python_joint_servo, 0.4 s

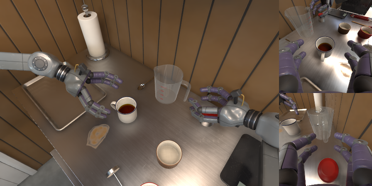R joints 80 38 -114 43 1 73 159, 800 -170 994, 10 92 -37, 99 -11 0, 54, tips 22 -37 176, 22 36 176, -22 37 176, -22 -37 176. L joints 46 79 -66 120 -67 26 -136, 568 86 1017, 43 -74 -52, -86 -51 1, 132, tips 22 76 176, 22 -76 176, -22 -76 176, -22 76 176. Torso joints 661. Camera 365 -278 1517, 45 45 -77, 68 -73 -4
right.servo_j([1.403, 0.659, -1.984, 0.754, 0.011, 1.271, 2.772])
right.gripper.move(0.054)
right.move_thumb(0.022, -0.037, 0.176)
right.move_index(0.022, 0.036, 0.176)
right.move_middle(-0.022, 0.037, 0.176)
right.move_ring(-0.022, -0.037, 0.176)
left.servo_j([0.808, 1.372, -1.149, 2.088, -1.171, 0.450, -2.372])
left.gripper.move(0.132)
left.move_thumb(0.022, 0.076, 0.176)
left.move_index(0.022, -0.076, 0.176)
left.move_middle(-0.022, -0.076, 0.176)
left.move_ring(-0.022, 0.076, 0.176)
torso.move(0.661)

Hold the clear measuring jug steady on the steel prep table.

right.servo_j([1.402, 0.653, -1.985, 0.748, 0.011, 1.271, 2.772])
right.move_index(0.022, 0.037, 0.176)
left.servo_j([0.785, 1.367, -1.145, 2.083, -1.137, 0.424, -2.429])
left.gripper.move(0.133)
